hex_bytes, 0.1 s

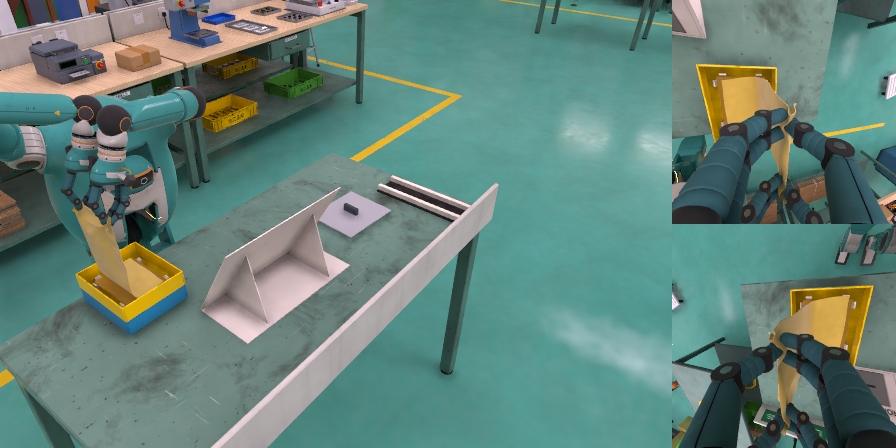R -632 728 1135, -19 95 -26, 59 32 74, 0, tips 0 -9 145, 12 4 146, -12 4 147. L -545 722 1067, -20 95 -25, -59 -32 -74, 0, tips 0 8 146, 12 -4 147, -12 -4 148. Base. Camera 1052, 0 57 82, 100 0 0

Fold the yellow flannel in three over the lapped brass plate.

80688A8867C680C7FBFFF8008008008008008008008008007F877C87383C7EC80CFFF800800800800800800800800800800800800
